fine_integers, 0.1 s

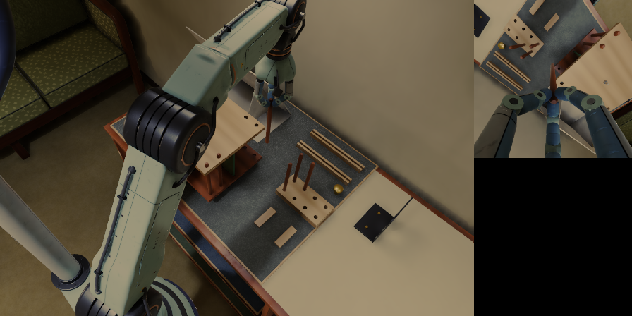R 546 136 1227, 0 -1 -100, -26 96 -1, 7, tips 0 -10 147, 11 6 148, -10 6 148. Base. Camera 62 -248 1876, 38 40 -83, 73 -69 0
54629,13553,122676,4176,-31119,114,654,0,-1048,14710,1057,550,14773,-986,573,14752,0,0,0

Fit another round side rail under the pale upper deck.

55559,17900,124776,4180,-31094,51,0,0,-233,14335,-331,-75,13996,368,18,13993,-6,1,0
